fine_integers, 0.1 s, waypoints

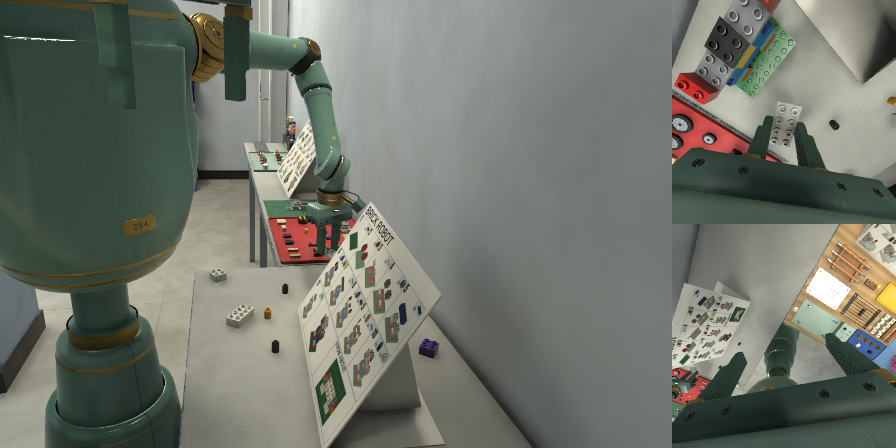R 451 -147 528, 0 0 -100, 0 -100 0, 110. L 187 490 101, 0 0 -100, -30 -96 0, 31. Base. Camera 797 -432 567, -51 79 -34, 83 55 6
45115,-14727,52797,-31404,2,42,11000,18726,49021,10088,-31034,4684,6,3088,0,0,0

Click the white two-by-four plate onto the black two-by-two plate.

45139,-14729,52758,-31419,-4,16,11000,23036,51338,12819,-30280,8290,13,2093,26,4,-4
